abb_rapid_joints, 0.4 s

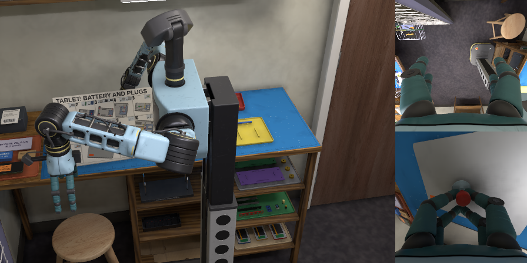R joints 33 101 -97 88 -2 13 -90, 279 -604 889, 44 0 -90, -90 -1 -44, 5, tips 18 -9 129, 19 12 131, -19 4 130, -19 -6 130. L joints -1 121 21 96 123 -103 106, 387 409 1341, 0 0 -100, 0 -100 0, 112, tips 19 66 131, 19 -66 131, -19 -66 131, -19 66 131. Torso joints 840. Base. Camera 207 1409 2227, -13 -80 -59, -99 16 1
T_ROB_R: MoveAbsJ [33.2,101.2,-96.8,88.4,-1.7,13.0,-90.4], vmax, fine, tool0;
T_ROB_R: g_MoveTo 4.8;
T_ROB_R: Set_thumb [18.3,-8.7,129.0];
T_ROB_R: Set_index [18.6,12.3,130.8];
T_ROB_R: Set_middle [-18.6,3.5,129.9];
T_ROB_R: Set_ring [-18.6,-6.0,130.1];
T_ROB_L: MoveAbsJ [-0.9,120.6,20.5,96.1,123.5,-103.4,106.0], vmax, fine, tool0;
T_ROB_L: g_MoveTo 111.7;
T_ROB_L: Set_thumb [18.6,66.1,131.1];
T_ROB_L: Set_index [18.6,-66.1,131.0];
T_ROB_L: Set_middle [-18.6,-66.1,131.0];
T_ROB_L: Set_ring [-18.6,66.1,131.0];
Set_torso [840.3];
Set_base [0.0,0.0,0.0];

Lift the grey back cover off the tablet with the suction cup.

T_ROB_R: MoveAbsJ [33.3,101.1,-96.9,88.2,-1.6,13.1,-90.5], vmax, fine, tool0;
T_ROB_R: g_MoveTo 0.0;
T_ROB_R: Set_thumb [19.3,13.3,117.0];
T_ROB_R: Set_index [17.6,-22.7,106.8];
T_ROB_R: Set_middle [-18.6,-29.0,103.9];
T_ROB_R: Set_ring [-18.6,27.6,105.1];
Set_base [0.1,-0.2,0.0];
